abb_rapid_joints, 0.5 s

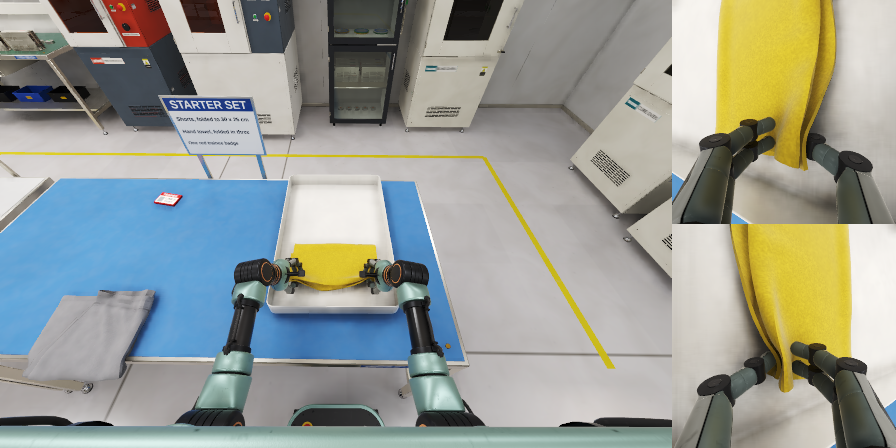R joints 2 -10 89 9 -64 -8, 531 -109 33, 45 29 -85, 88 0 47, 15, tips 0 -17 145, 12 15 146, -12 15 146. L joints 2 -6 89 13 -64 -9, 533 131 33, 44 -29 -85, -88 1 -47, 19, tips 0 19 145, 12 -17 147, -12 -17 147. Torso joints 824. Base. Head 0 50. Camera 130 0 781, 64 0 -77, 0 -100 0
T_ROB_R: MoveAbsJ [1.5,-9.9,88.9,8.7,-63.5,-8.3], vmax, fine, tool0;
T_ROB_R: g_MoveTo 14.6;
T_ROB_R: Set_thumb [0.0,-16.7,144.9];
T_ROB_R: Set_index [11.5,15.1,145.8];
T_ROB_R: Set_middle [-11.5,15.0,145.9];
T_ROB_L: MoveAbsJ [2.0,-6.2,89.0,12.7,-64.5,-8.7], vmax, fine, tool0;
T_ROB_L: g_MoveTo 19.1;
T_ROB_L: Set_thumb [0.0,18.9,145.4];
T_ROB_L: Set_index [11.5,-17.4,146.6];
T_ROB_L: Set_middle [-11.5,-17.4,146.5];
Set_torso [824.3];
Set_base [0.0,0.0,0.0];
Set_head [0.1,50.1];

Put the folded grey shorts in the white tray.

T_ROB_R: MoveAbsJ [1.4,-10.0,89.3,8.6,-63.8,-8.2], vmax, fine, tool0;
T_ROB_R: g_MoveTo 30.1;
T_ROB_R: Set_thumb [0.0,-24.1,145.4];
T_ROB_R: Set_index [11.5,23.1,146.1];
T_ROB_R: Set_middle [-11.5,23.0,146.2];
T_ROB_L: MoveAbsJ [1.5,-6.4,89.7,12.4,-64.0,-8.3], vmax, fine, tool0;
T_ROB_L: g_MoveTo 30.8;
T_ROB_L: Set_thumb [0.0,24.8,145.4];
T_ROB_L: Set_index [11.5,-23.4,146.6];
T_ROB_L: Set_middle [-11.5,-23.4,146.5];
Set_base [0.0,0.1,0.0];
